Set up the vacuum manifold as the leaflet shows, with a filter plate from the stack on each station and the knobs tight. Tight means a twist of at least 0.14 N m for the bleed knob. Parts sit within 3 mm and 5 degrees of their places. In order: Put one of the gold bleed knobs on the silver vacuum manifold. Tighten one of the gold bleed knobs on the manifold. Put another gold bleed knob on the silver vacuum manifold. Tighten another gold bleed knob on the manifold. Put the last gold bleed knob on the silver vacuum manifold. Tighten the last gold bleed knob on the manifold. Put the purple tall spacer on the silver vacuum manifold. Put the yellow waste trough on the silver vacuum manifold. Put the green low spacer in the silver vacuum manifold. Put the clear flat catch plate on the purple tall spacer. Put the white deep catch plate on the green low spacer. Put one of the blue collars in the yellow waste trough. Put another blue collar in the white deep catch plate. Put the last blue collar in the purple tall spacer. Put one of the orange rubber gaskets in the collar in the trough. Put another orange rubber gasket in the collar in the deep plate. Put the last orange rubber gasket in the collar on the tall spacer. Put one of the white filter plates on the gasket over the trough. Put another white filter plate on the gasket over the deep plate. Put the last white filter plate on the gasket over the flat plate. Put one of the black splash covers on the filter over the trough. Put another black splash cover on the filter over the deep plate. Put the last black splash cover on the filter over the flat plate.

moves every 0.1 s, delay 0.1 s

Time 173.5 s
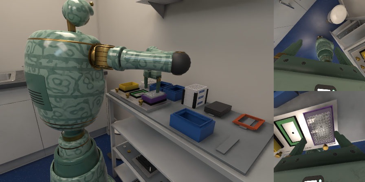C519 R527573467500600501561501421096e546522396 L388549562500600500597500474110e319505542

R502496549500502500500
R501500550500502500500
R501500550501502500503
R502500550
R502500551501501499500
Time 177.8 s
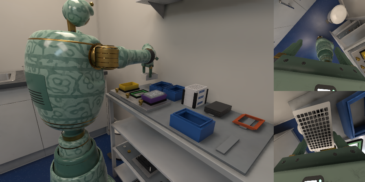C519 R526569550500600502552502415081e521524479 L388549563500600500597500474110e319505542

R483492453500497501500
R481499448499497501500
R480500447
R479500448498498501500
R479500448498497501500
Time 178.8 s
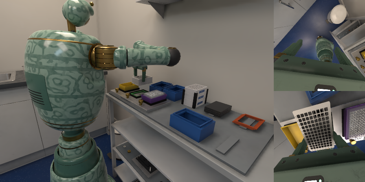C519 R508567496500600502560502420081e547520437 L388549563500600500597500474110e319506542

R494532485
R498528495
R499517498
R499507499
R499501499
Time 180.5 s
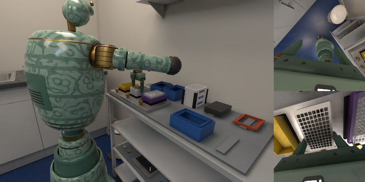C519 R506583489500600501561501421081e548530430 L388549563500600500597500474110e319505542

R500499500
hold
hold
hold
hold
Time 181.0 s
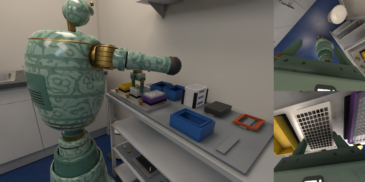C519 R506583489500600501561501421081e548530430 L388549563500600500597500474110e319505542

hold
R500500500500500500515
hold
hold
R499499499
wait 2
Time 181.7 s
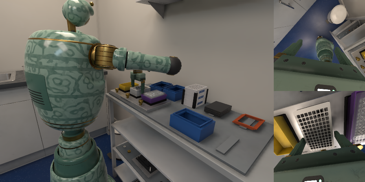C519 R506584489500600501561501421096e548530430 L388549563500600500597500474110e319505542

R500500500
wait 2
R500492500
R501483500
R506474503
R514470508500500500503
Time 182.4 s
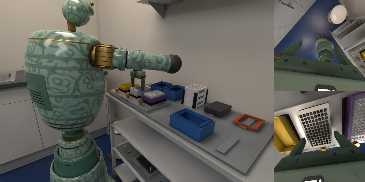C519 R506579489500600501561501421096e548528431 L388549563500600500597500474110e319505542

R526479516499498500500
R536491522499496500503
R541497525500496500500
R542500524500496499503
R543500524500496499500
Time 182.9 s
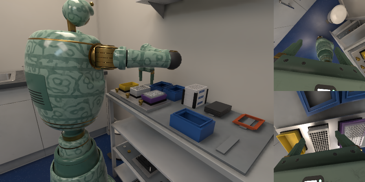C519 R523571501499600500565501424105e548523433 L388549563500600500597500474110e319505542

R542500525500497499500
R541501525500497499500e495508520
R542501524500496499505
R540502523501496499500
R534504520501497499500
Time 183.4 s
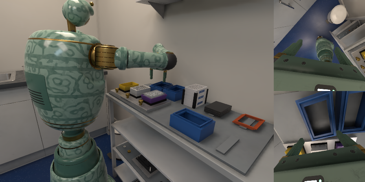C519 R545571516499600500570501429110e545526443 L388549563500600500597500474110e319505542

R523509513
R511513506
R504510502
hold
hold
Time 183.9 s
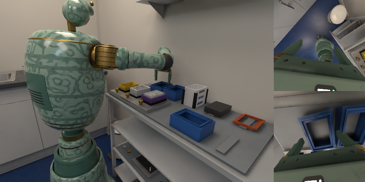C519 R553575521499600501572501430110e542529450 L388549563500600500597500474110e319505542

hold
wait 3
R501500499
hold
hold
hold
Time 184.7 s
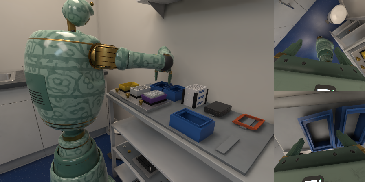C519 R554575521500600501572501430110e542529450 L388549563500600500597500474110e319505542

R499506500
R499513500
R500513500
R500509500
R499504499
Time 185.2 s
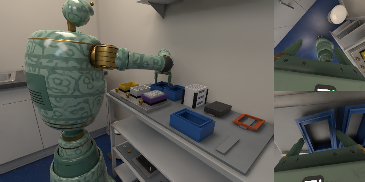C519 R554580521500600501572501430110e542531450 L388549563500600500597500474110e319505542

hold
hold
R500499500500499500471
hold
hold
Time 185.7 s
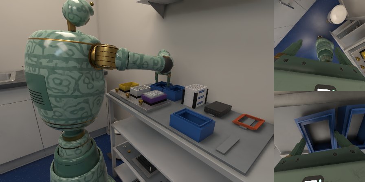C519 R554581521500600501572501431095e542532450 L388549563500600500597500474110e319505542

hold
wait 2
R500491500
R500480500
R500466500
R499456499
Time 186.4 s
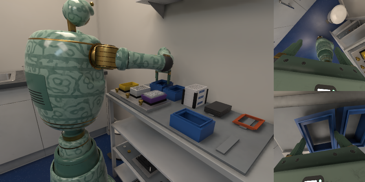C519 R554575521500600501572501431095e542530450 L388549563500600500597500474110e319505542

R497449500
R492450501500501500500
R475464502500502500500
R459479503500503500500
R451490503500504500500
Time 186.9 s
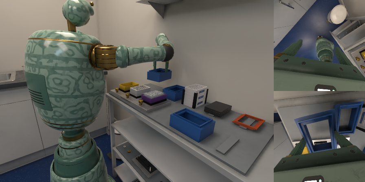C519 R546553522500600501571501430095e542516451 L388549563500600500597500474110e319505542

R447496503500504501500
R446498503500503501500
R445499503500503501500e495495510
R445499503500503501500e493496514
R447499503500504501500
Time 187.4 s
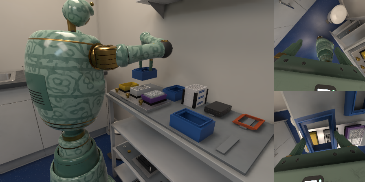C519 R518552522500600501566501425095e541512454 L388549563500600500597500474110e319505542

R446500503500504501500
R448503503500504501500
R460514502
R475525501
R489524500
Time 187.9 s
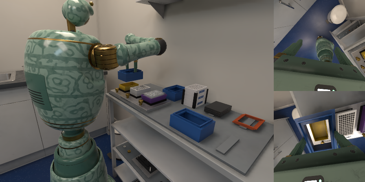C519 R492557522500600500561501421095e535509463 L388549563500600500597500474110e319505542

R497516499501500500500e501515501
R499507499
R499501499500500500500
hold
R500499500
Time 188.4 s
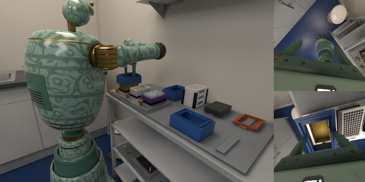C519 R491563522499600501561501421095e534515465 L388549563500600500597500474110e319505542

hold
R499501499
R499503498499500500500
R499504498
R499504499
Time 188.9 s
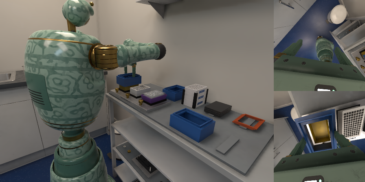C519 R491564522499600500561500421095e534515465 L388549563500600500597500474110e319505542

R500504499
R500504499
R500504499
R500504499
R500505499
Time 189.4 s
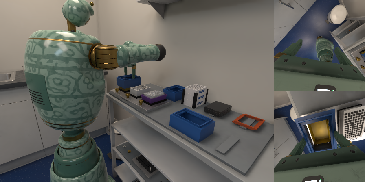C519 R491567522499600500561500421095e534517465 L388549563500600500597500474110e319505542

R499505499
R499504500
R500504500
R500504499
R500504499
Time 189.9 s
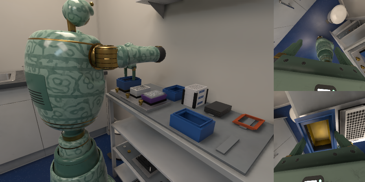C519 R491570522499600500561500421095e534519465 L388549563500600500597500474110e319505542

R499504499
R499504500
R500504500
R500504499
R500504499
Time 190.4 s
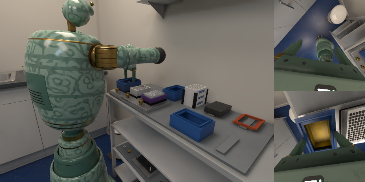C519 R491573522499600500561500421095e534521465 L388549563500600500597500474110e319505542

R499504499
R499504500
R499504500
R500502499
hold
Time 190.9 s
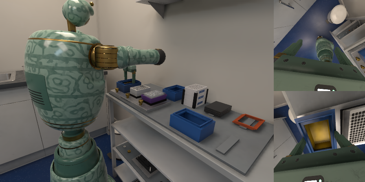C519 R491576522500600500561500421095e534523465 L388549563500600500597500474110e319505542

hold
hold
R500501500501500500514
hold
hold
hold
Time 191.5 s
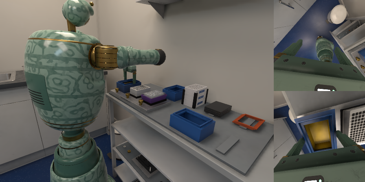C519 R491576522499600500561501420109e535523465 L388549563500600500597500474110e319505542

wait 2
R500491500
R500481500
R502469500e500482500
R507462501e501478498
R522467503e503481494
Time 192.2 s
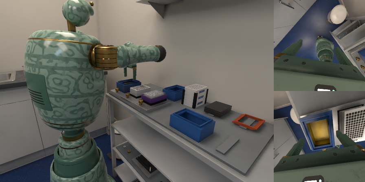C519 R491566522499600501561501421109e535519464 L388549563500600500597500474110e319505542

R538477506e506490489
R548486507
R551493507
R550495507
R550495507
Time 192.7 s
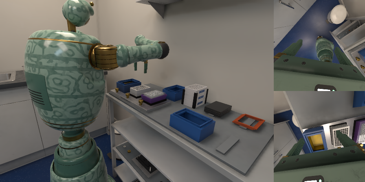C519 R514557527499600501561501421109e538514460 L388549563500600500597500474110e319505542

R550496507
R550496507
R544496507
R537496505
R524498503
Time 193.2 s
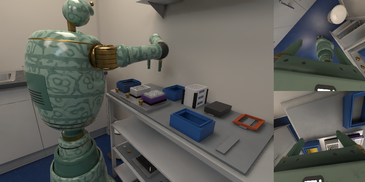C519 R540554532498600501561502421109e537514461 L388549563500600500597500474110e319505542

R514499502
R507499501
hold
hold
hold
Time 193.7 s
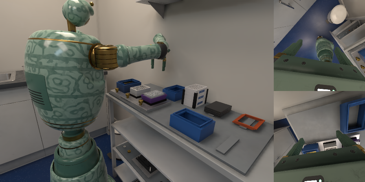C519 R545554533499600502561502421109e536514463 L388549563500600500597500474110e319505542

hold
B498495500
B495486500
B491477501
B488469501
B486461500
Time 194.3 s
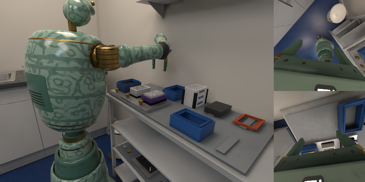C519 R548554529500600501561501421109e539514458 L391549558500600500597500474110e323505537

B484457500
B483454501
B483454501
B484456501
B485460501
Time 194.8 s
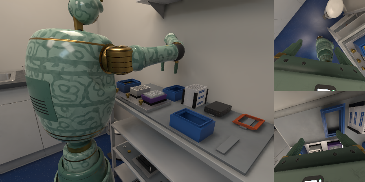C519 R564554509499600502561502421109e555514438 L406549538500600500597500474110e338505518

B487466501
B490475500
B494483500
B498493500
hold
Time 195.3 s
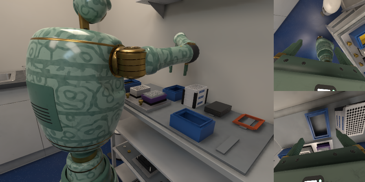C519 R574554495499600502561502421109e565514425 L417549524500600500597500474110e348505503

hold
hold
hold
hold
hold
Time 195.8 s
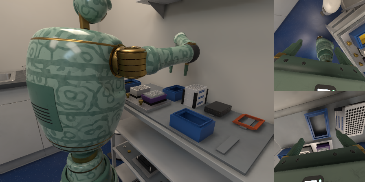C519 R574554495499600502561502421109e565514425 L417549524500600500597500474110e348505503

hold
hold
R500506500
R500513500
R500522500
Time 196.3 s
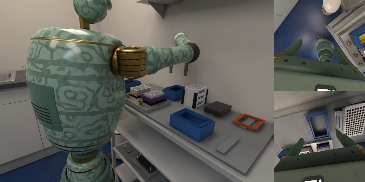C519 R574555495499600502561502421109e565515425 L417549524500600500597500474110e348505503

R500528500
R501532501
R501531501
R500525500
R499517500
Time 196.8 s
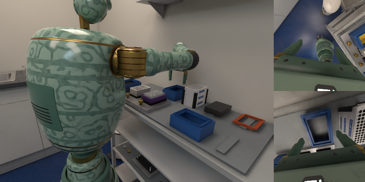C519 R574570496499600501561501421109e566523424 L417549524500600500597500474110e348505503

R500508500
R500502500
hold
hold
R499507499
R499513498
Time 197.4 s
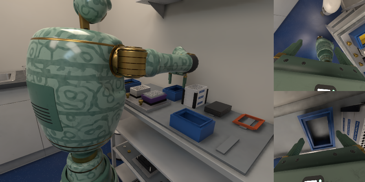C519 R574575496499600502561502421109e566526424 L417549524500600500597500474110e348505503

R499513499
R500510499
hold
R500501500
hold
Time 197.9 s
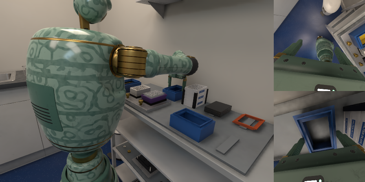C519 R574581496499600502561502421109e566529424 L417549524500600500597500474110e348505503

R499500500500500500472
hold
R500499499
hold
hold
hold
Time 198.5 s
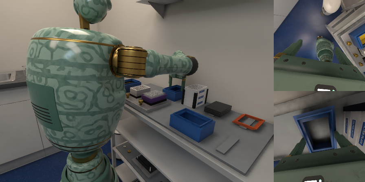C519 R574581496499600502561502421095e565529424 L417549524500600500597500474110e348505503

R500490500
R500479500
R499465500
R498455499
R491451500
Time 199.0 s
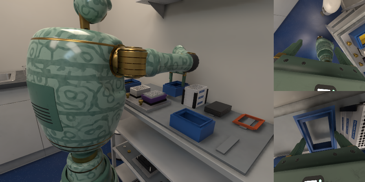C519 R574570496499600502561502421095e566525424 L417549524500600500597500474110e348505503

R480456500
R465472500
R452488500
R446496500
R445498500
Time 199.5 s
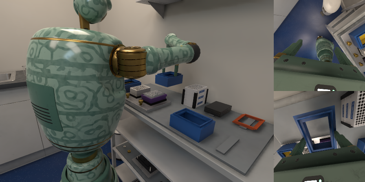C519 R557555495500600501561501421095e566514424 L417549524500600500597500474110e348505503

R444499500
R444499500
R445499499
R446499499e487496517
R447501499
